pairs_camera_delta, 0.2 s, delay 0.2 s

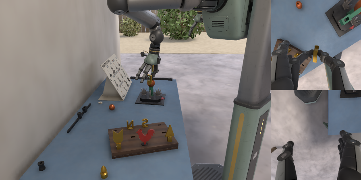R 492 -431 1560, 3 93 36, -99 -3 15, 126, tips 0 -75 145, 23 74 147, 0 74 147, -23 74 147. L 84 -74 1184, -13 90 42, 78 -17 60, 4, tips 0 12 144, 23 -79 145, 0 -10 146, -23 -79 145. Base. Camera 609, -2 -93 -36

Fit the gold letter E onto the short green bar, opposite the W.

R: position x=+0 y=+0 z=+0 | L: position x=-5 y=-32 z=+27 rotation rx=+0.1 ry=+15.0 rz=+6.0 grip=-4 thumb thumb_x=+0 thumb_y=-15 thumb_z=-7 index index_x=+0 index_y=+0 index_z=+0 middle middle_x=+0 middle_y=+24 middle_z=-13 ring ring_x=+0 ring_y=+0 ring_z=+0 | base forward=+0 left=+0 turn_left=+0.0
